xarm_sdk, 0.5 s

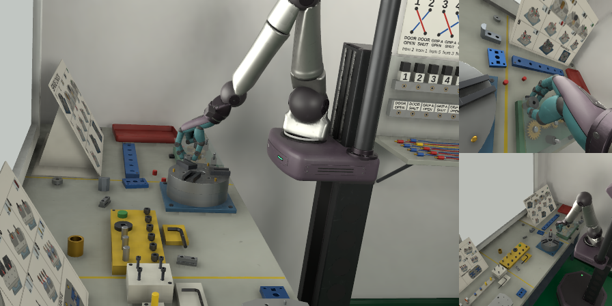R 389 -64 71, -1 0 -100, 83 -56 -1, 20, tips 16 30 124, 24 67 125, 6 64 125, -10 43 56, -22 42 51. Base. Camera 741 1627 631, -26 -92 -30, -97 23 11
arm.set_servo_cartesian([388.6, -64.4, 71.3, -179.5, 0.3, 55.9])
arm.set_gripper_position(180)
arm.move_thumb(15.8, 30.0, 124.2)
arm.move_index(24.4, 66.6, 124.7)
arm.move_middle(5.8, 64.2, 125.0)
arm.move_ring(-10.0, 42.9, 56.0)
arm.move_little(-21.8, 41.7, 50.9)
base.move(0.0, 0.0, 0.0)

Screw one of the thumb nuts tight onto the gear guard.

arm.set_servo_cartesian([389.8, -62.5, 72.0, -180.0, 0.0, 10.8])
arm.set_gripper_position(51)
arm.move_thumb(17.0, 48.5, 118.2)
arm.move_index(22.4, 57.1, 122.0)
arm.move_middle(6.3, 55.4, 121.4)
arm.move_ring(-10.1, 43.1, 55.9)
arm.move_little(-21.5, 41.7, 50.9)
